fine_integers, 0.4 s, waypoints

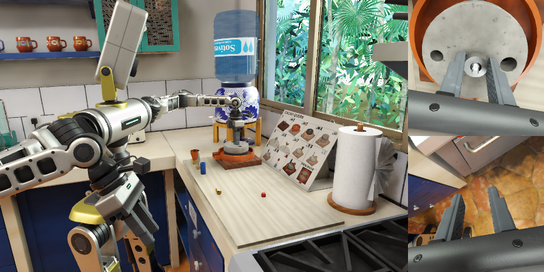R 358 -352 196, 49 12 -87, 25 -97 0, 31. L 357 562 122, 0 1 -100, 50 -86 0, 27. Base. Camera 622 -776 531, -30 92 -27, 95 30 -4
35782,-35247,19592,-29491,-3802,-7935,3052,35741,56244,12172,-30283,-8185,-48,2690,0,0,0

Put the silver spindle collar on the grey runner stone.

35787,-35247,19592,-29490,-3805,-7936,3052,35740,56244,12272,-30283,-8190,-56,4190,-1,1,-3
